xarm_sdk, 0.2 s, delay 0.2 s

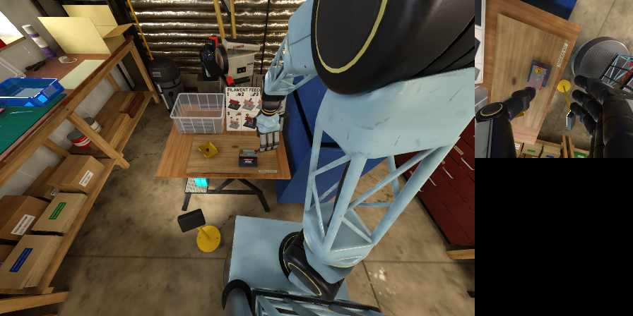R 539 142 280, 0 0 -100, -93 -37 0, 70, tips 0 -47 176, 30 46 178, 0 46 178, -30 45 178. Camera 12 211 870, 57 6 -82, 11 -99 0
arm.set_servo_cartesian([539.1, 142.1, 279.7, -179.9, 0.0, -68.4])
arm.set_gripper_position(389)
arm.move_thumb(0.0, -47.4, 175.8)
arm.move_index(30.3, 45.5, 178.0)
arm.move_middle(0.0, 45.7, 177.9)
arm.move_ring(-30.3, 45.3, 178.3)

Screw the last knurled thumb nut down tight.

finish()
